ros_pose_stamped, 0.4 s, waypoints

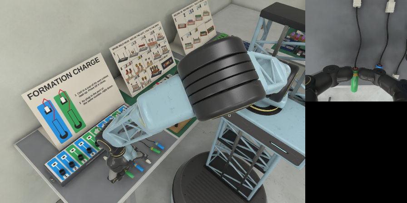R 533 -244 31, -12 -2 -99, -98 -17 12, 6, tips 0 -17 158, 30 100 173, 0 13 160, -30 100 173. Base. Camera 779 184 915, -48 -52 -70, -74 67 1
pose: {position: {x: 0.5328, y: -0.2445, z: 0.0305}, orientation: {x: 0.763, y: -0.643, z: -0.040, w: 0.047}}
gripper: {position: 0.0064}
thumb: {thumb_x: 0.0000, thumb_y: -0.0171, thumb_z: 0.1578}
index: {index_x: 0.0303, index_y: 0.1000, index_z: 0.1734}
middle: {middle_x: 0.0000, middle_y: 0.0125, middle_z: 0.1601}
ring: {ring_x: -0.0303, ring_y: 0.1001, ring_z: 0.1734}
base: {forward: 0.0000, left: 0.0000, turn_left: 0.000}

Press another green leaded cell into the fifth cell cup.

pose: {position: {x: 0.5325, y: -0.2443, z: 0.0323}, orientation: {x: 0.763, y: -0.643, z: -0.041, w: 0.047}}
gripper: {position: 0.0000}
thumb: {thumb_x: 0.0000, thumb_y: -0.0139, thumb_z: 0.1560}
index: {index_x: 0.0303, index_y: 0.0997, index_z: 0.1734}
middle: {middle_x: 0.0000, middle_y: 0.0082, middle_z: 0.1579}
ring: {ring_x: -0.0303, ring_y: 0.0998, ring_z: 0.1733}
base: {forward: 0.0002, left: 0.0000, turn_left: 0.000}
